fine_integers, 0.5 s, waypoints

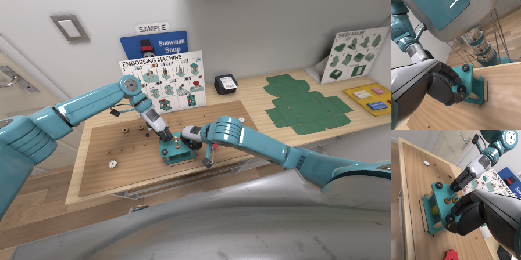R 344 -59 140, 4 2 -100, 77 63 4, 28, tips 16 25 124, 23 68 125, 6 68 124. L 411 54 141, -3 -3 -100, 77 63 -4, 27, tips 14 -26 123, 24 -67 125, 7 -69 125. Base. Camera 112 -17 623, 52 -13 -85, -24 -97 0
34389,-5870,14029,13291,28116,541,2775,1573,2505,12391,2313,6802,12485,622,6757,12440,41106,5351,14086,-13339,-28213,591,2716,1443,-2595,12344,2377,-6749,12497,653,-6873,12457,0,0,0

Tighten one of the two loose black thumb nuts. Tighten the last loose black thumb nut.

34412,-5954,13638,-2080,31410,860,3187,1500,2327,12446,2414,6994,12488,622,7053,12542,41056,5434,13610,2148,-31403,765,3104,1503,-2400,12357,2378,-6949,12597,653,-7000,12559,-5,-3,0
